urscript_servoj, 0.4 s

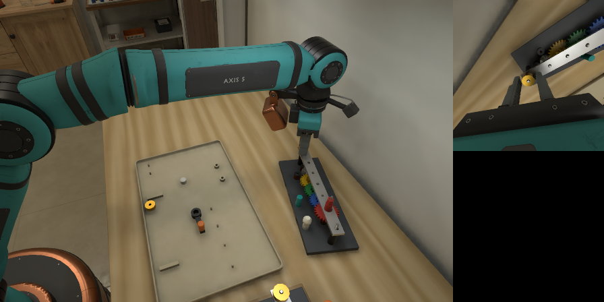R joints -9 30 66 0 83 -147, 945 140 882, 0 0 -100, -40 -91 0, 31. Camera 674 -363 1381, 10 72 -69, 98 -18 -4
servoj([-0.1572, 0.5303, 1.1568, 0.0000, 1.4446, -2.5675])
rq_move(183)

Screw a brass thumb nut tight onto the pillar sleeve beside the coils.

servoj([-0.1577, 0.5317, 1.1546, -0.0006, 1.4473, -2.5967])
rq_move(254)
